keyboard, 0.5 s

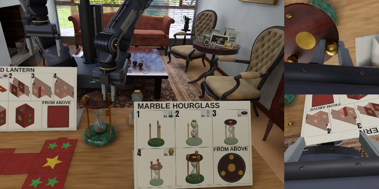R -412 267 878, 0 100 0, -100 0 2, 110. L -120 404 739, 0 100 0, 98 0 -19, 24. Base. Camera 615, 2 46 89, 100 -3 0

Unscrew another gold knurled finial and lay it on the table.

L> d1 q36 x24
